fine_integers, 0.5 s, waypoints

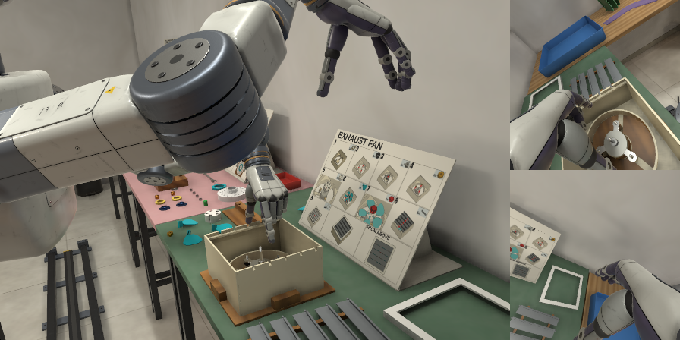R 623 -123 1260, 0 0 -100, 100 0 0, 96, tips 15 -12 123, 21 106 124, 4 106 125, -13 107 122, -28 104 102. L 486 120 938, -13 -4 -99, -26 97 0, 72, tips 15 12 123, 15 -105 124, 6 -43 74, -10 -40 66, -21 -39 60. Base. Camera 353 -762 1346, 14 95 -29, 98 -17 -8
62253,-12297,126015,-22215,-22212,-2,9600,1500,-1195,12309,2110,10564,12424,397,10617,12531,-1252,10667,12163,-2813,10436,10223,48645,11967,93824,3867,-29822,303,7186,1509,1245,12293,1529,-10533,12372,624,-4349,7403,-985,-4040,6570,-2100,-3871,5978,0,0,0

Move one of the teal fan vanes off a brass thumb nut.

62239,-12269,125995,-22214,-22210,-9,9600,1493,-1193,12310,2112,10562,12425,393,10616,12531,-1256,10666,12164,-2816,10434,10224,47192,17564,92960,2869,-29787,579,4955,1517,-122,12407,1529,-8443,11740,626,-4362,7384,-990,-4045,6589,-2061,-3870,5969,-1,6,0
